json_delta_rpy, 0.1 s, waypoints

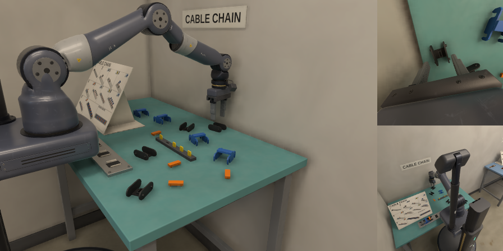R 701 -16 66, -1 0 -100, -98 -21 1, 57. Base. Camera -74 -835 414, 57 75 -33, 80 -60 1

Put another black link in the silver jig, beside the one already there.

{"arm": {"position": {"x": 0.3, "y": 1.2, "z": -5.8}, "rotation": {"roll": -0.1, "pitch": -0.3, "yaw": 0.1}}, "base": {"forward": 0.9, "left": 0.5, "turn_left": 0.0}}
